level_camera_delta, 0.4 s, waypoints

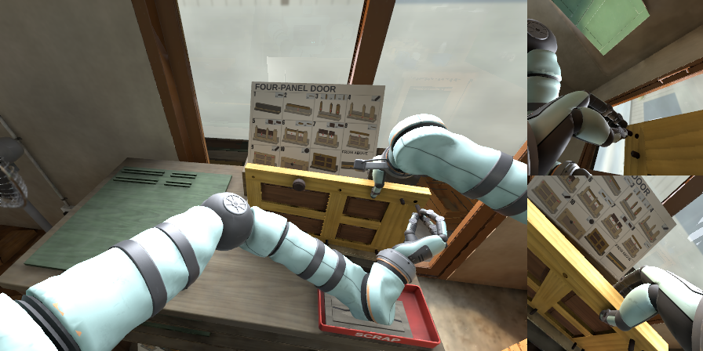R 249 365 401, 0 100 -1, 25 1 97, 16, tips 12 23 104, 19 51 105, 5 52 105. L 319 373 320, 31 -3 95, -80 54 28, 0, tips 13 -33 104, 20 -43 105, 5 -47 105. Base. Head 14 36. Camera 1460, -1 63 78, 100 2 0

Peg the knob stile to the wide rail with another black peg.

R500501500500500500485t502523492i499489496m500490496 L502502509503500499500t499497499i500501500m500502499 B500500500
